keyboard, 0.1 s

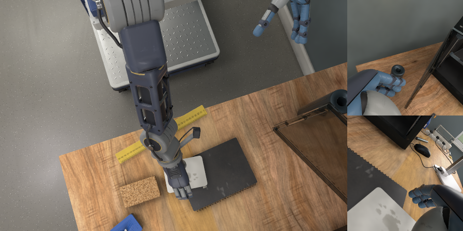R 36 903 -16, 17 99 1, 22 -3 -98, 81, tips 13 -19 99, 17 98 99, 3 98 101, -10 98 97. L 202 538 247, -18 53 -83, -93 -35 -2, 81, tips 13 10 103, 18 -89 104, 3 -89 105, -11 -90 102. Camera 953, 0 99 17, 100 0 0

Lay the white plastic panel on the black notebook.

R> a1 f7
